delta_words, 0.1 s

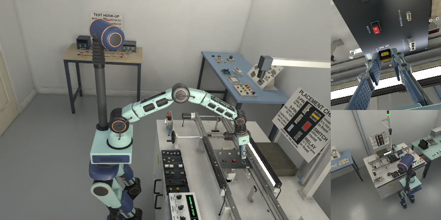R 552 903 1003, 33 94 3, -9 0 100, 23. Base. Camera 1066, 5 53 85, 100 -9 0

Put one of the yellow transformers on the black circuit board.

R right 15 down 19 near 2 ccw 1 close 10 B500500500
